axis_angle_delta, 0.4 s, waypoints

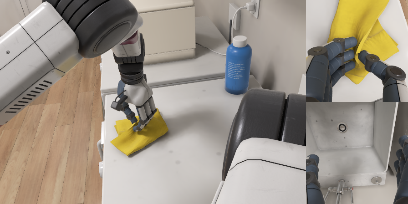R 507 22 547, 0 0 -100, 0 100 0, 126, tips 0 -75 145, 23 74 147, 0 74 147, -23 74 147. L 407 602 355, -4 3 -100, -78 62 5, 4, tips 0 11 143, 23 -9 146, 0 -11 146, -23 -9 145. Camera 430 -74 901, 3 81 -58, 99 -11 -9

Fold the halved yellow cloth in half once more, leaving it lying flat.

right position: 0.0 0.0 0.0
left position: 0.1 -0.1 1.6; rotation: -0.46 -0.42 -0.78 4.1; gripper: 0.0; thumb: 0.0 -0.6 -0.2; index: 0.0 0.4 -0.1; middle: 0.0 0.6 -0.1; ring: 0.0 0.4 -0.1
